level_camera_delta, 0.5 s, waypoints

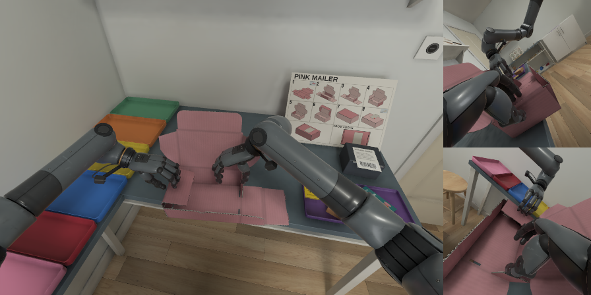R 32 517 439, 0 100 1, -99 0 16, 56, tips 17 11 123, 27 83 125, 6 83 125, -16 83 121. L -173 540 435, 45 89 -3, -89 45 8, 29, tips 17 -23 123, 26 -70 124, 6 -69 124, -15 -71 121. Base. Head 9 41. Camera 1402, 0 66 75, 100 0 0

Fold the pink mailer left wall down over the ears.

R539525509499496500501t500500500i500500500m500500500r500500500 L499506501499499501499t500500500i500501500m500502501r500500499 B500500500 E500500
